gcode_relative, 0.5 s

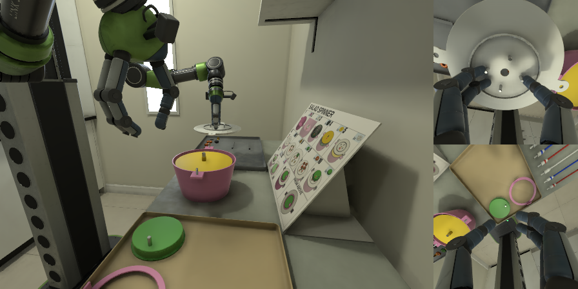R 550 -320 282, 0 0 -100, -39 -92 0, 34, tips 0 -26 145, 12 25 146, -12 25 146. L 516 225 173, -1 0 -100, 24 -97 0, 56, tips 0 37 145, 12 -40 146, -12 -32 146. Base. Camera 727 -580 336, -24 93 -29, 97 25 -1

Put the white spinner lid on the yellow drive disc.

T1 G91 G1 X0.0 Y-0.4 Z-0.1
T2 G91 G1 X7.6 Y-105.2 Z-2.0 A-0.1 B-0.5 C2.1 S41.6
